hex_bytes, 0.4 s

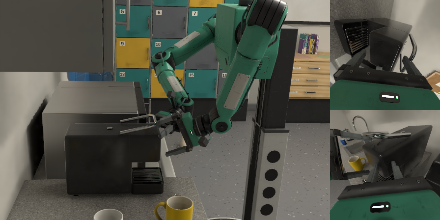R -14 530 1345, -52 21 -83, -84 -1 53, 39. L 10 519 1270, -91 41 11, -41 -91 -4, 110. Camera 712, 1 31 95, 100 -4 0

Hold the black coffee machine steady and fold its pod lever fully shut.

8007FE800801800800A7279E9DA750A4080C78B000
